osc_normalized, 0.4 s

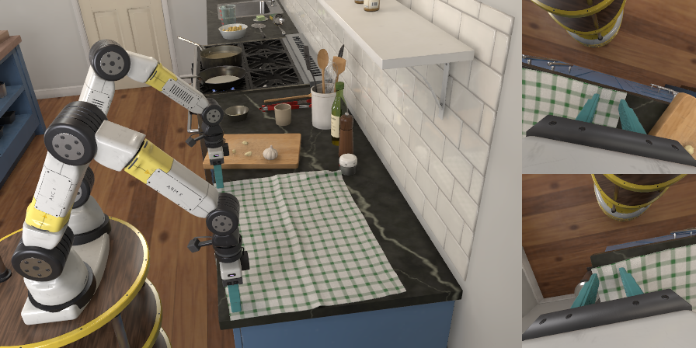R 543 -264 34, 0 0 -100, -5 100 0, 46. L 520 312 34, 0 0 -100, -4 100 0, 44. Camera 582 -1185 939, 5 86 -51, 99 -10 -7

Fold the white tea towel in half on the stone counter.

[-0.016, -0.010, -0.124, 0.002, 0.009, 0.006, 0.35, -0.030, -0.001, -0.125, -0.011, -0.006, 0.001, 0.35]
